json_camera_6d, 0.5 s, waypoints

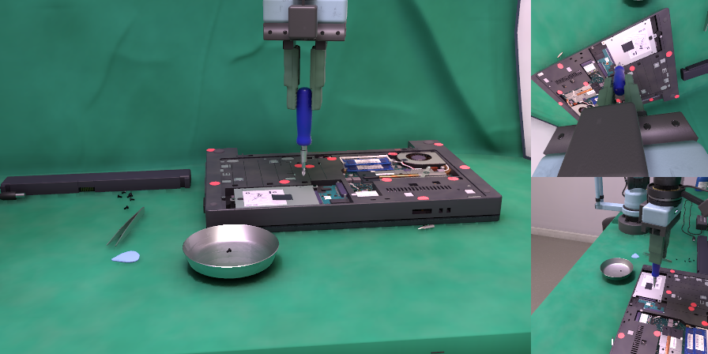R 48 -97 793, 1 94 34, -99 -4 14, 19. Camera 337, -2 -94 -34
{"arm": {"position": [0.048, -0.097, 0.793], "rotation": [-0.147, 0.337, -0.930, -0.989, -0.044, 0.141], "gripper": 0.019}}

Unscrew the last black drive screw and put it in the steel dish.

{"arm": {"position": [0.063, -0.096, 0.815], "rotation": [-0.493, 0.303, -0.815, -0.870, -0.157, 0.468], "gripper": 0.010}}
